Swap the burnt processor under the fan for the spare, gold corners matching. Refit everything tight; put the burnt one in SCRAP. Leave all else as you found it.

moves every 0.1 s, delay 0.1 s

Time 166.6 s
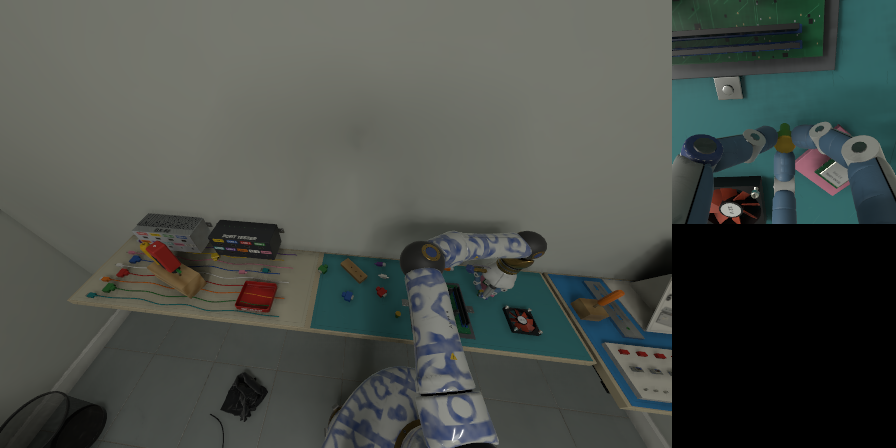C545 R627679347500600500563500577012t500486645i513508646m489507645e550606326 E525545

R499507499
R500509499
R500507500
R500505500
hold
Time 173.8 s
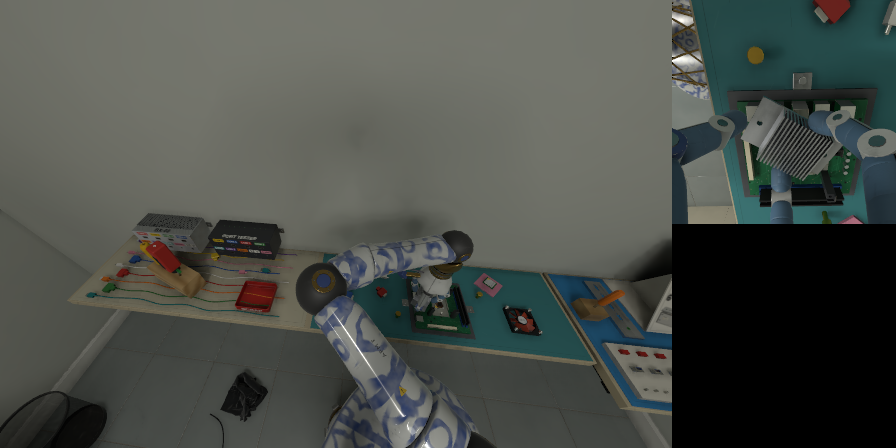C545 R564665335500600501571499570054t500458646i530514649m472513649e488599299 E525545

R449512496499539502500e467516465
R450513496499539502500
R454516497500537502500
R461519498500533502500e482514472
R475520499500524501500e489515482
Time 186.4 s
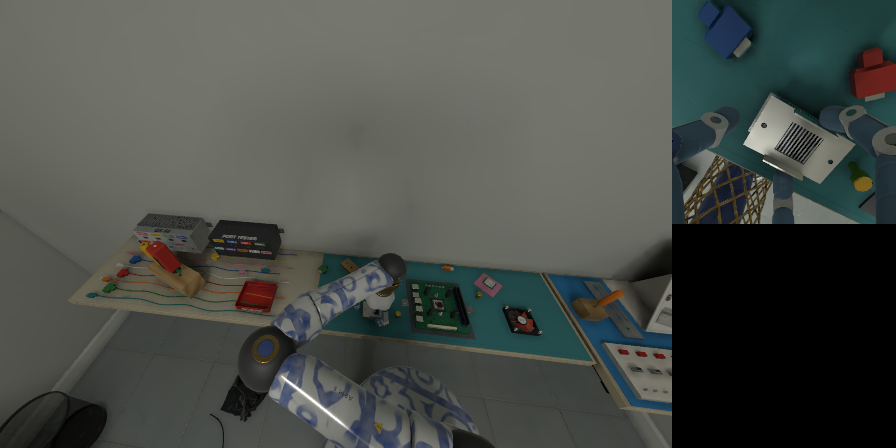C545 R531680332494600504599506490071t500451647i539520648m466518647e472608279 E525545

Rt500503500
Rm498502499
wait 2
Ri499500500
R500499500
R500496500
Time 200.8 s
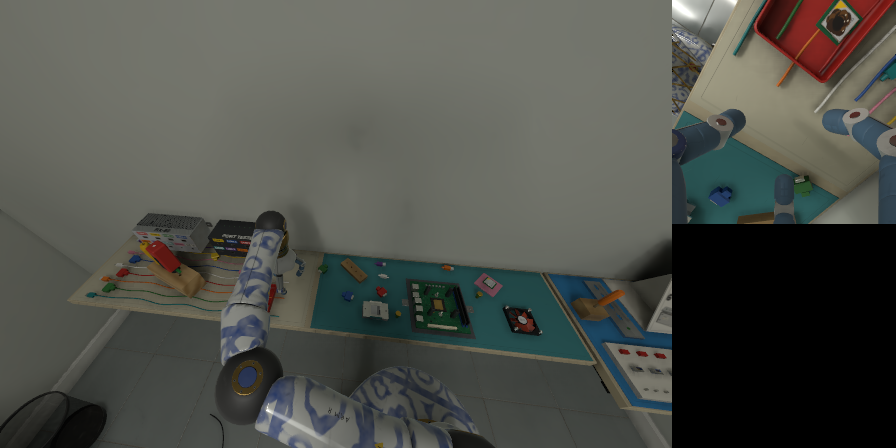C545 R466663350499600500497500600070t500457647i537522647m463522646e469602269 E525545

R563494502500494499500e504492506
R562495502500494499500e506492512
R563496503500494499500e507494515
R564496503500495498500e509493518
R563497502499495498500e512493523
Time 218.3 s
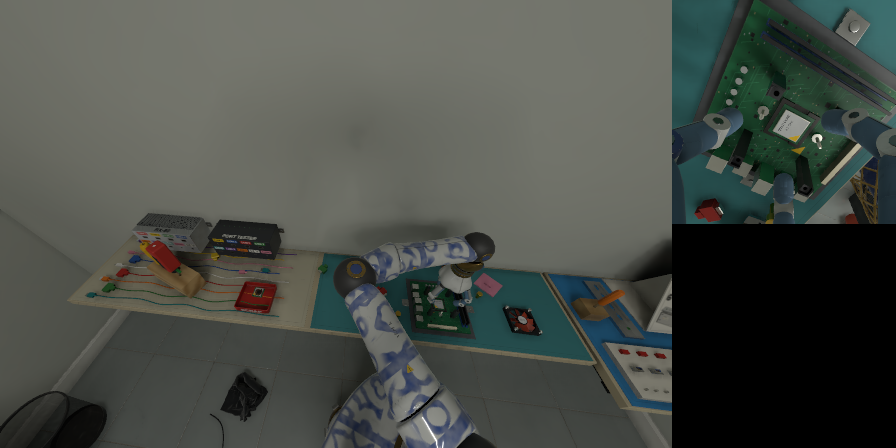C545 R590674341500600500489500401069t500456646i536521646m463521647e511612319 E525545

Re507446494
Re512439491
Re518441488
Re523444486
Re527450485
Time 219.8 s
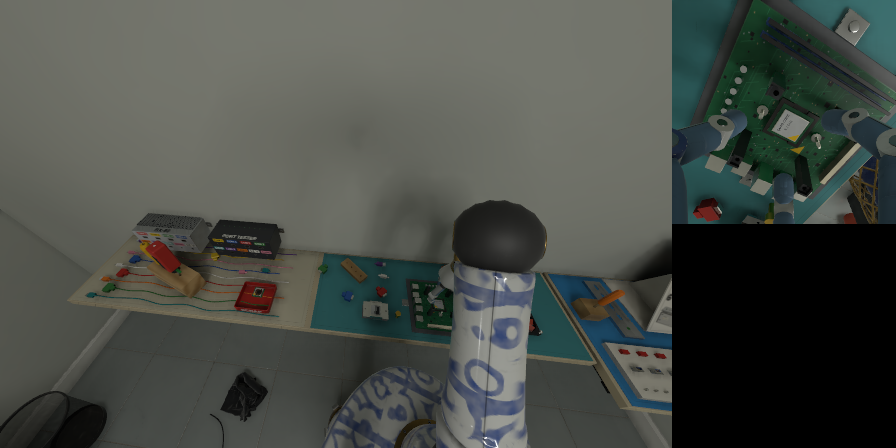C545 R590673341500600500489500401068t500458646i537521646m463521647e553553297 E525545

hold
hold
R500500499
Rt500499500i501501500m499501500
R499492500500498500500
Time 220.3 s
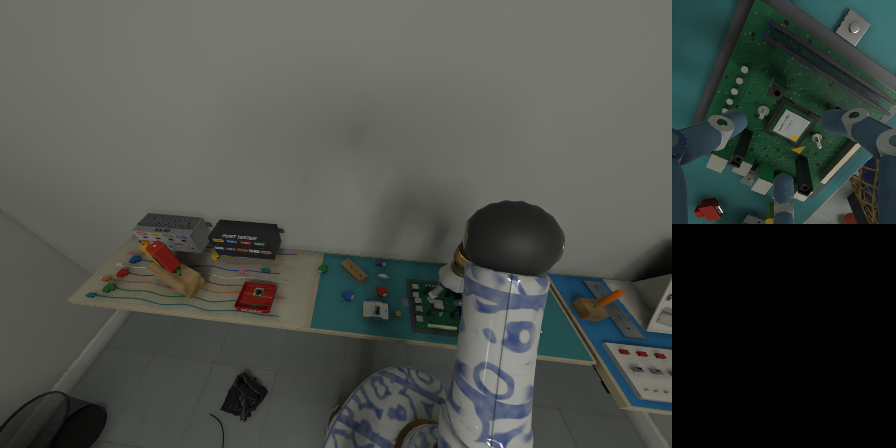C545 R590673341500600500489500401068t500458646i537521646m463521647e554553297 E525545

R498482500500496500500
R490480498500491500500t500499500
R480486496500483500500
R466493495500474500500
R454497493500466500500
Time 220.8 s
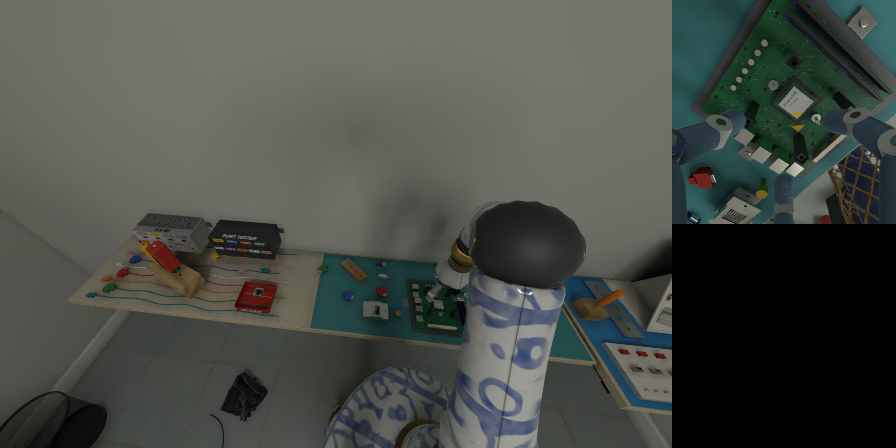C545 R581666340500600500515500401070t500457646i537522646m463522647e550547289 E525545

R447500492500461500500
R444503492500459500500
R444506492500458500500
R444507492500458500500
R446507492499460501500
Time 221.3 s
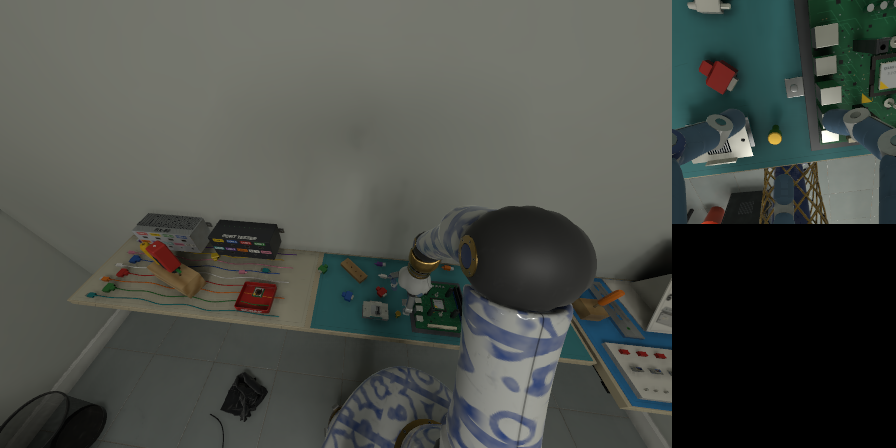C545 R550668336501600501580500441070t500457646i537522646m463522647e542543283 E525545

R449507493499463501500
R458506494500469501500
R469505495500477501500
R482503497500487500500
R493501500500495500500
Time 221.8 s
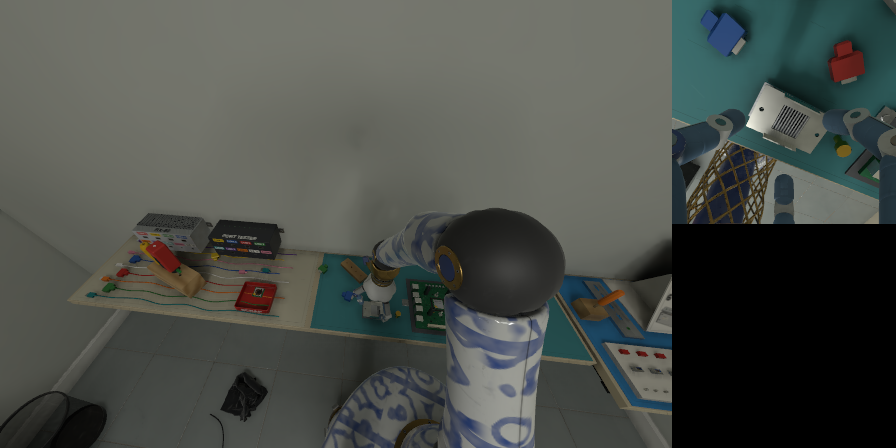C545 R530671333501600500599499488070t500457646i537522646m463522647e537544283 E525545

hold
hold
R501511501500501501500
R500521501
R500521501
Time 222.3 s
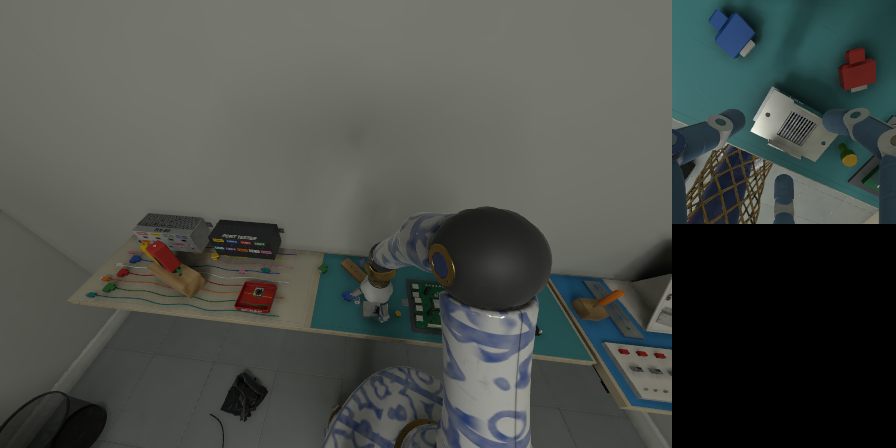C545 R530676333500600500599500488070t500457646i537522646m462522647e536546286 E525545

R500514500
R500506500
R500502500
hold
hold
Ri495497500m505497500
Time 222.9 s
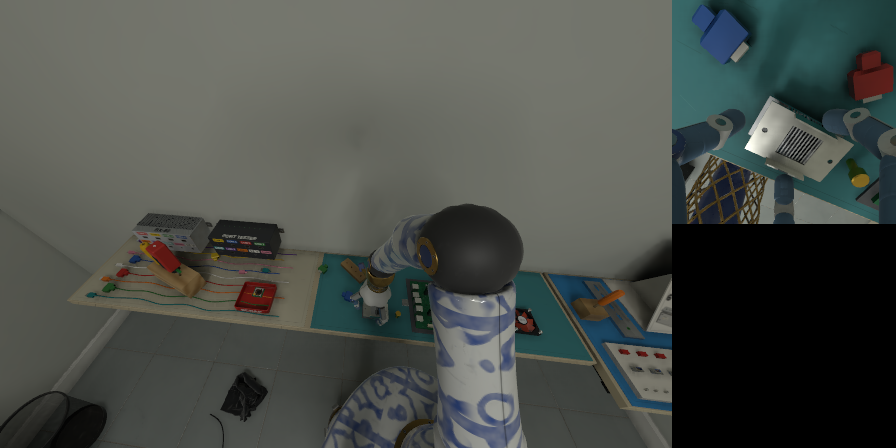C545 R530680333500600500599500488070t500457646i537522646m462522647e536548289 E525545

hold
Rm505497500
Ri495497500m505497500
Ri495497500m505497500
Rm505497500
Ri495498500m506498499
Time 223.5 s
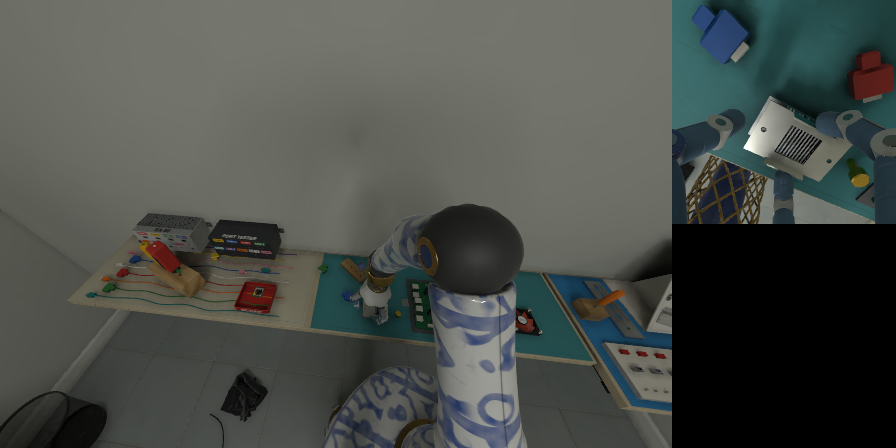C545 R530680333500600500599500488063t500457646i533518647m467518647e536548289 E525545

Ri494498500m508499499
Ri493499500m509499499
Ri492499499m510500498
Ri490500498m510500498
hold
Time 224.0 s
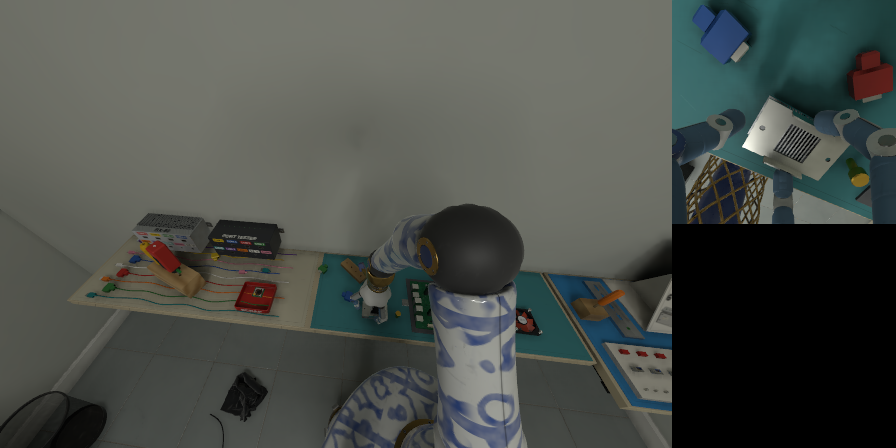C545 R530680333500600500599500488061t500457646i533517648m469517647e536548289 E525545

hold
hold
R500498500
R500497500
R500495500
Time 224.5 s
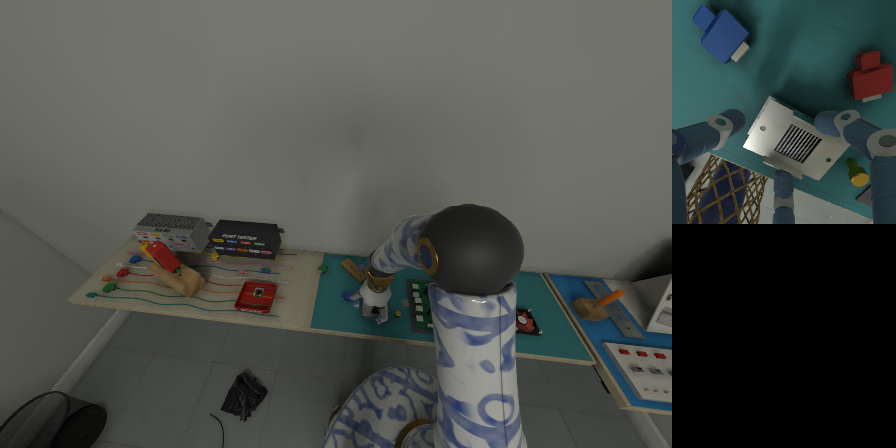C545 R530679333500600500599500488061t500457646i532518648m469518647e536548289 E525545

R501493500
R501492499
R500490499
R500488500
R500488500
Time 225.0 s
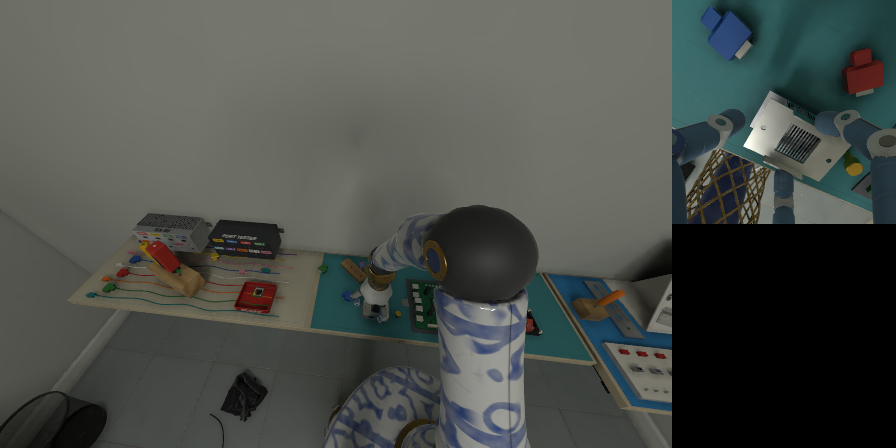C545 R530676333500600500599500488061t500457646i532518648m469518647e536546286 E525545

R500492500
hold
hold
hold
R508491501500492500500
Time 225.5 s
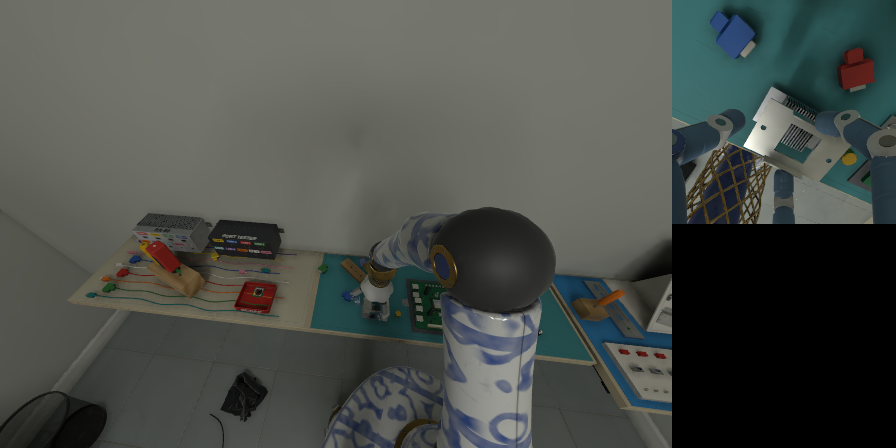C545 R530672333500600500599500488061t500457646i532518648m469518647e537544284 E525545

R517483501500483500500
R530481501500475500500
R541482501499469500500
R547484501499466500500
R550487502500465500500
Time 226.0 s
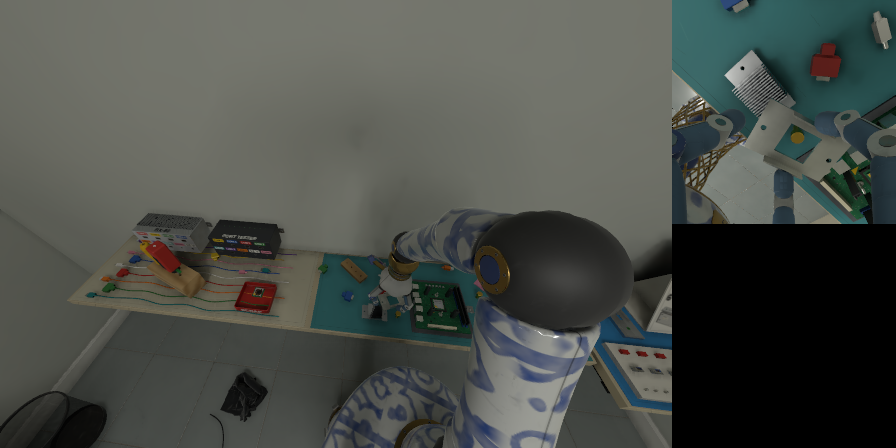C545 R548663334499600500593501536061t500457646i532518648m469518647e548541278 E525545

R551491502500464500500
R551493502499464500500
R551497502499464500500
R551501502499464500500e528506504
R547508502500465500500
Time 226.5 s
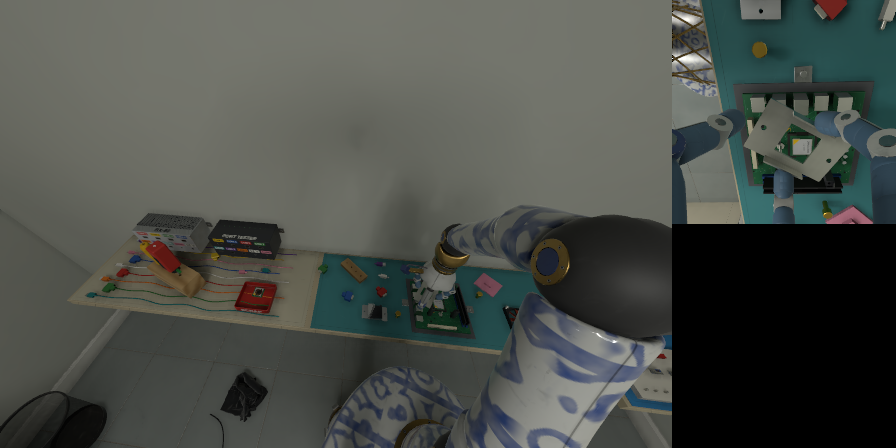C545 R573660335499600499556502583061t500457646i532518648m469518647e558541277 E525545

R541515501500468500500
R527523501500475500500
R514528501500482499500
R505529501501490499500
R501525500
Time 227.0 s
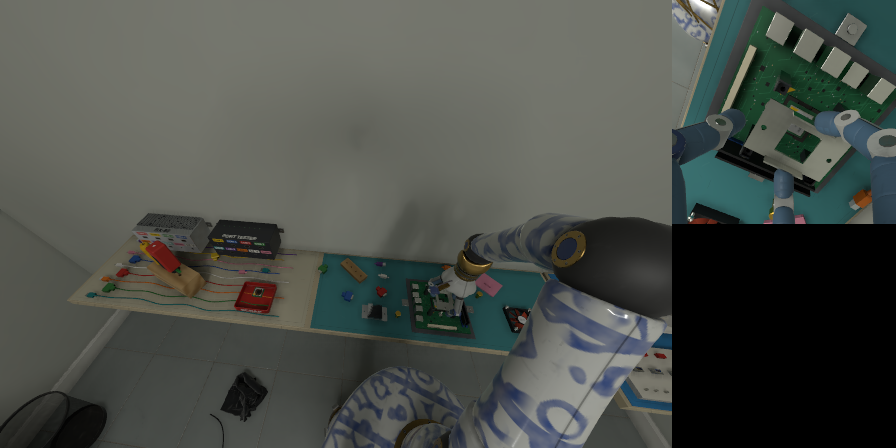C545 R589673335499600498511502599061t500457646i532518648m469518647e572549285 E525545

R500515499
R500504500500500500500
hold
hold
R500502500
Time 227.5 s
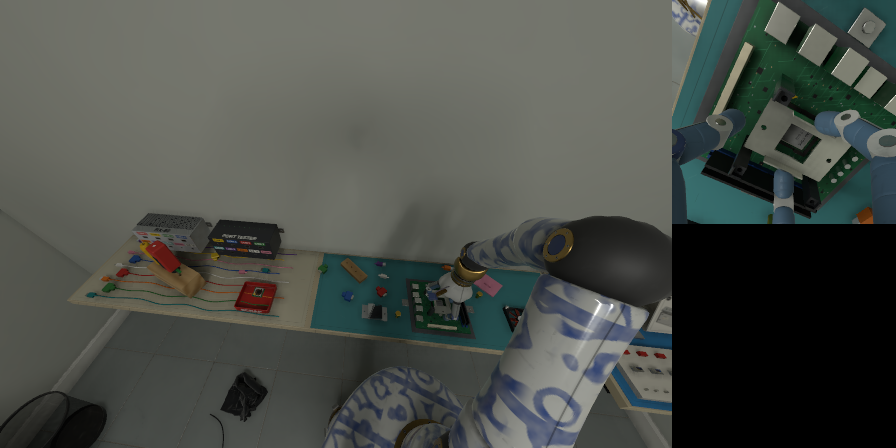C545 R589677335499600498510502599061t500457646i532518648m469518647e573551287 E525545

R500504501499501501500
R500505501
R500505500
R500504499
R500502500
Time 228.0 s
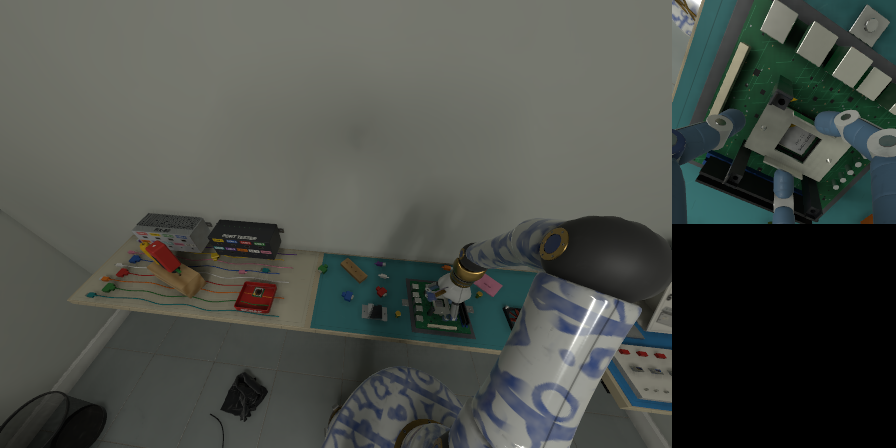C545 R589679336498600497511503599061t500457646i532518648m469518647e575552289 E525545

R501501501
hold
R500500500
R499500500
R499500499
hold
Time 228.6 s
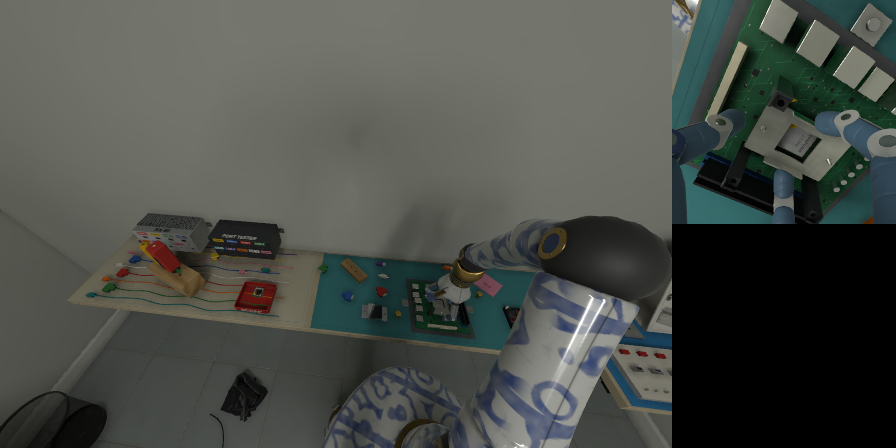C545 R589680336498600497511503599061t500457646i532518648m469518647e575552290 E525545

R501500499
R501501499
R501501500
R500502501
R500503501
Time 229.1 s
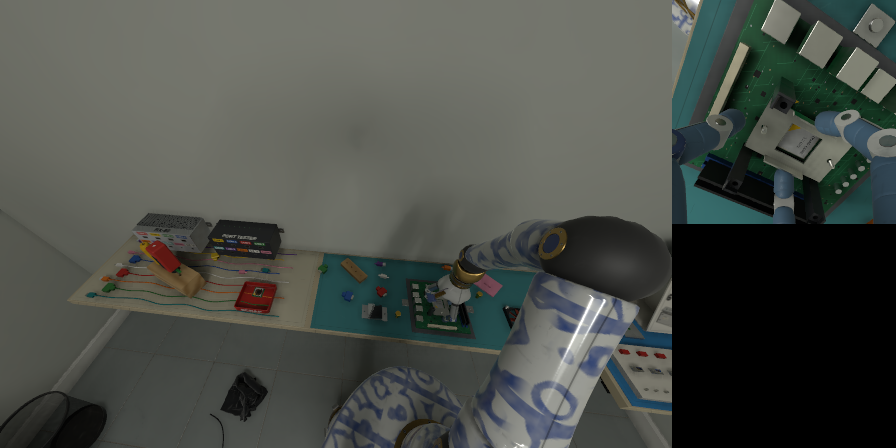C545 R589680335498600497511503599061t500457646i533518648m469518647e575553290 E525545

R500504500
R500503500
R500502500
R500501500
hold
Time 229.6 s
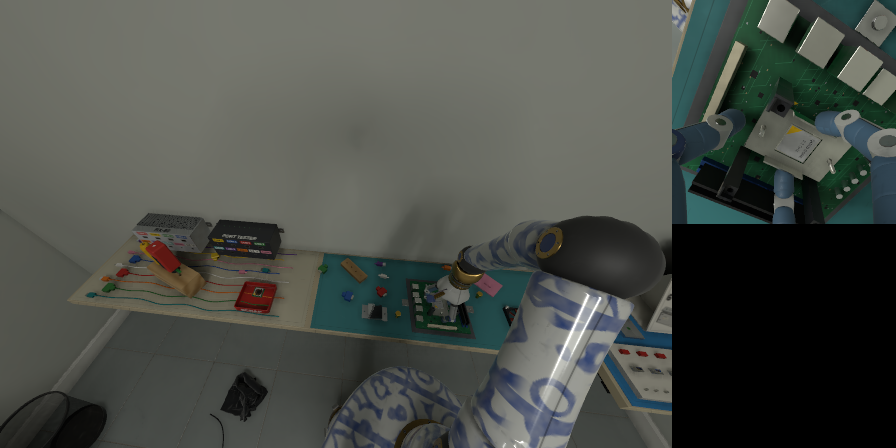C545 R589682336498600498511503599061t500457646i533518648m469518647e575554291 E525545

hold
R500501500i495499499m505500499
Ri500500501m501500500
Rt500499500i501501500m499501500
Rt500498500i501501500m499501500
Rt500497500i501501499m498502500
Rt500496500i502502500m498502500
Rt500495500i508505499m492505499
Rt500497500i506504499
Rt500500501
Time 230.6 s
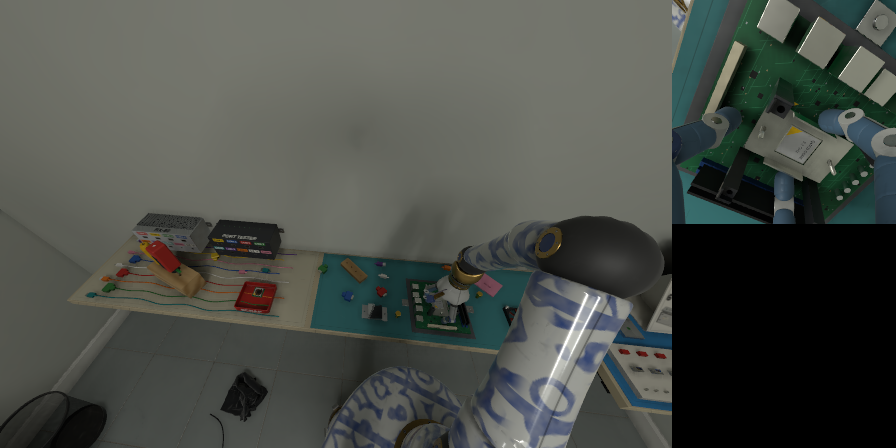C545 R589682336498600497511503599073t500452646i538521647m464521647e575554291 E525545

Rt500502500
hold
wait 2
R500499500i499500500
R500497500
R500494499
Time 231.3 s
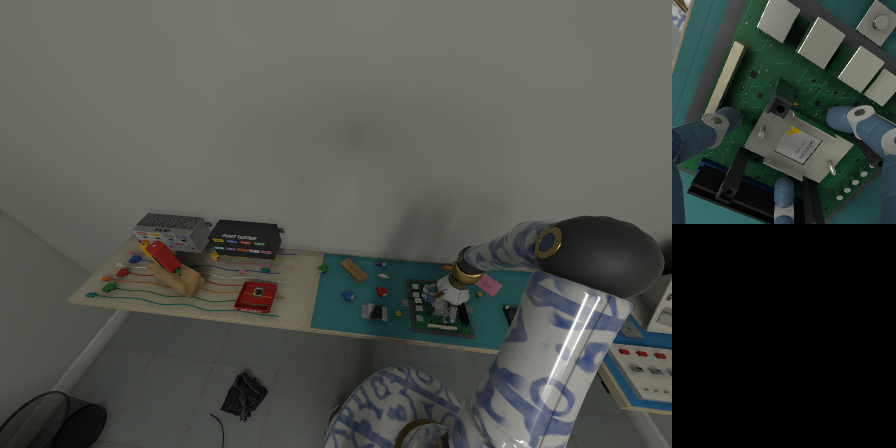C545 R589682336498600497511503599078t500453646i541523647m459524646e575554291 E525545

R500487499
R500476500
R499466500500504500500
R497461500500511499500
R490465500500517499500
